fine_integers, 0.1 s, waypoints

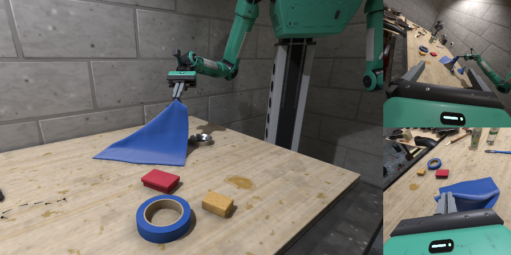R 407 -535 196, 82 -7 -57, -9 -100 -1, 4. L 473 116 307, 23 -97 -7, -88 -24 40, 110. Camera 1143 -364 323, -94 -15 -31, -15 99 -1
40660,-53480,19634,27560,-1261,14351,409,47312,11595,30733,15711,-7757,10442,11000

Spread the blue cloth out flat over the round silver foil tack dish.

39020,-44072,19363,28292,627,14436,0,47289,11554,30739,15703,-7763,10448,11000
